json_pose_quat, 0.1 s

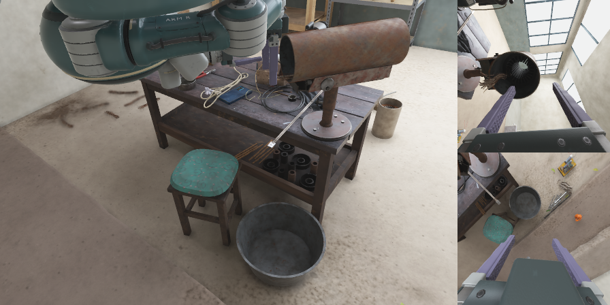R 349 2 1065, 0 0 -100, 0 -100 0, 80. L 379 341 999, 100 7 2, -2 0 100, 80. Camera 198 -719 1421, 3 77 -64, 99 -10 -8
{"right": {"position": [0.349, 0.002, 1.065], "rotation": [0.000, 1.000, 0.000, 0.000], "gripper": 0.080}, "left": {"position": [0.379, 0.341, 0.999], "rotation": [0.485, 0.478, 0.513, 0.523], "gripper": 0.080}}

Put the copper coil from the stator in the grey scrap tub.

{"right": {"position": [0.349, 0.002, 1.045]}, "left": {"position": [0.379, 0.341, 0.978], "rotation": [0.485, 0.478, 0.513, 0.522]}}
